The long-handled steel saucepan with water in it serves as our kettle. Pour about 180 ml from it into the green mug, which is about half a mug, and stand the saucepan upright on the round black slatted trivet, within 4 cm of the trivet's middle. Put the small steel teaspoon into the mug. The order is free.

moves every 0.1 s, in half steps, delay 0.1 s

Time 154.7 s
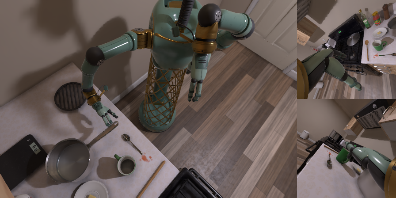C564 R465701313540581457531444423000t554581567i519568588m504570593e457630358 L540615317500600500500500600081t513510603i518411604m503411605e585597364

R528496477500514500500e506494496
R519494482500512500500
R495484491500510500500
R472474499
R463468490
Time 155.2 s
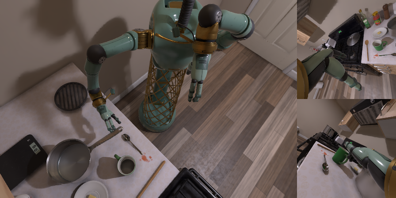C564 R467699308535581453523444420000t554581567i519568588m504571593e459628358 L540615317500600500500500600081t513510603i518411604m503411605e585597364

R463464475
R469464458
R471466448
R472466444 L505502502
R473466447
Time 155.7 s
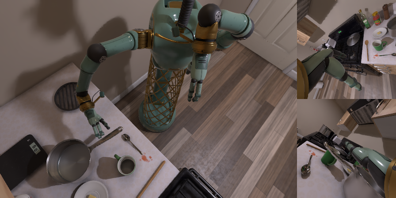C564 R456689296536581454523444420000t554581567i519568588m504571593e460626357 L540615317500600500500500600081t513510603i518411604m503411605e585597364

R478470455
R483478469
R493488486
R501494498
hold
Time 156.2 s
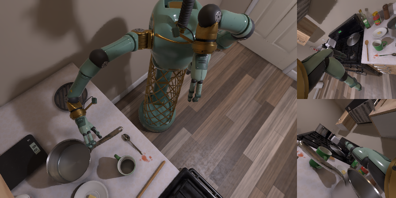C564 R452684288536581454523444420000t554581567i519568588m504571593e461630355 L539615317500600500500500600081t513510603i518411604m503411605e585597364

hold
R508512501
R512528497498498499500
R513538495
R516542494500498500500
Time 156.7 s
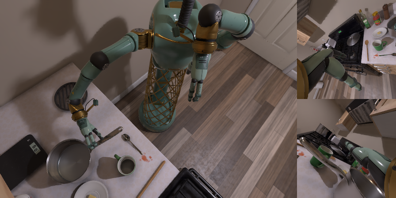C564 R453689286536580453523443421000t554581567i519568588m504571593e461634353 L540615317500600500500500600081t513510603i518411604m503411605e585597364

R518544495
R517542497499498502500
R512532503
R506524511500498500500
R502518514
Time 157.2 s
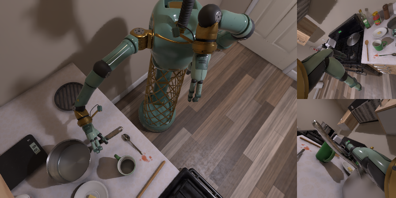C564 R456699285537581454525443421000t554581567i519568588m504571593e462642352 L540615317500600500500500600081t513510603i518411604m503411605e585597364

R502512514
R504506511
hold
hold
Ri500490495m500490495
Ri500489494m500488493
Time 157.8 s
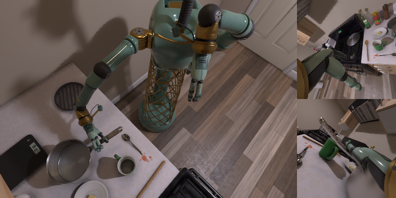C564 R456702287537581454525443421000t554581567i519568588m504571593e461645352 L540615317500600500500500600081t513510603i518411604m503411605e585597364

Ri500490494m500488493
Ri500491493m500490492
Ri500492492m500491491
Ri500501501m500492491
Rm500493491
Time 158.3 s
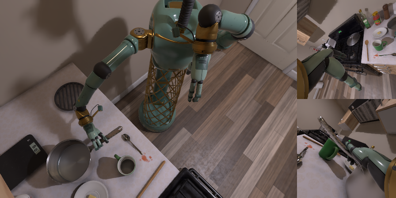C564 R456702286537581454525444421000t554581566i519552578m504551579e461645352 L540615317500600500500500600081t513510603i518411604m503411605e585597364

R504496502499502502500m500494490
R506496496497504503500i500498498m500499499
R507496494497504503500m500499498
R506496496497504503500i500496496m500499497
R509498495496504505500i500495496m500498496
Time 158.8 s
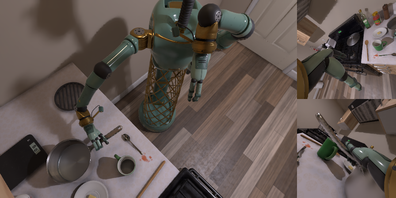C564 R456702285534580452524443422000t554581566i519553579m504546572e462645352 L539615317500600500500500600081t513510603i518411604m503411605e585597364

R510498493496506505500i500495495m500498495
R508498492497506503500i500495495m500498495
R507498494497504503500i499496495m500498495
R505496494496504505500i499497495m500498495
R504496495496504505500i500497495m500498495
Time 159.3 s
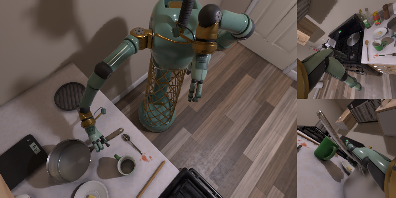C564 R457702282531580448522441423000t554581566i519546572m504543568e463644351 L540615317500600500500500600081t513510603i518411604m503411605e585597364

R504498500i500497495m500498495
R503496503499502502500m500499495
Ri500498495m500499495
Ri500498495m500499495
R503490503i500498495m500499495
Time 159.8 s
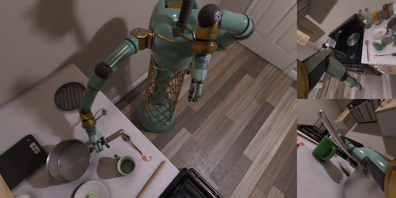C564 R457702281530579446521440423000t554582565i519543568m504540565e463644351 L540615317500600500500500600081t513510603i518411604m503411605e585597364

R503484503500500504500i500498495m500499495
R504476506501500507500i500498495m500499495
R504468506503500508500m500499495
R503458508506502511500i500498495m500500494
R501444512508502517500m500500494
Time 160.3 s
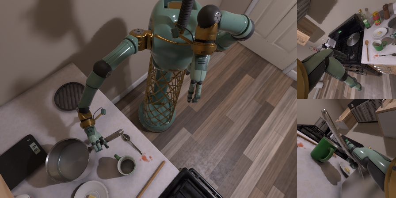C564 R457698281528581449523442422000t552583564i518540566m504536563e463639351 L539615316500600500500500600081t513510603i518411604m503411605e585597364

R501438512508502521500i500499494m500500493
R502440510507502523500i500499494m500501492
R501446507505502522500i500499494m500502492
R500458504505500518500m500502492
R502476505
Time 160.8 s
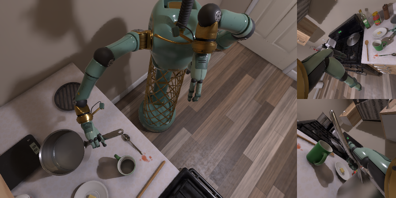C564 R456685282517588455528452417000t549586562i518537564m505533561e468623352 L539614317500600500500500600081t513510603i518411604m503411605e586596364

R502488505500500511500i500499494m500502492
Rm500502492
hold
Ri500500494
Rm499503492
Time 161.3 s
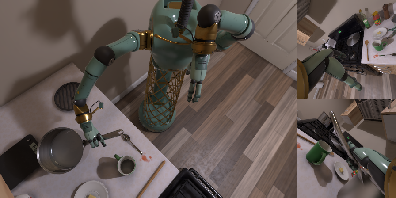C564 R455684282515589456529454416000t549586562i518535563m505531560e469621352 L539615317500600500500500600081t513510603i518411604m503411605e586597364

Ri500500494
R506492507
hold
hold
Ri500500494
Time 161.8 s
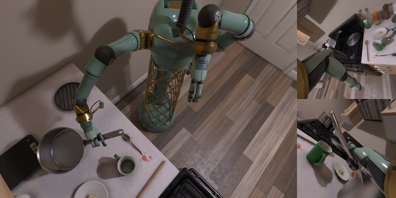C564 R456684282515589456529453416000t549586563i518535563m504531560e469621353 L539615317500600500500500600081t513510603i518411604m503411605e586597364

hold
hold
Rm500503492
hold
hold
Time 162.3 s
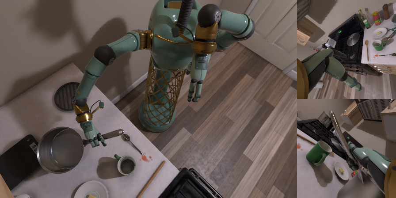C564 R455684283516588456529453416000t549586563i518534562m505531559e469621353 L539615317500600500500500600081t513510603i518411604m503411605e586597364

hold
hold
hold
hold
hold
